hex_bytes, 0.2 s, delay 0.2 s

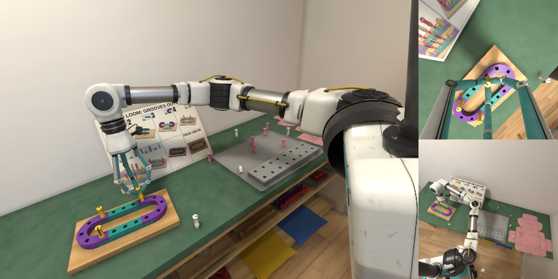R -269 383 476, 5 100 -5, 63 -7 -77, 7, tips 0 -11 199, 9 4 199, -8 4 199. Base. Camera 1271, -5 44 90, 99 11 0

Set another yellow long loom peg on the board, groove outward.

7FE808813800800800FFF800800800800800800800800800800800800
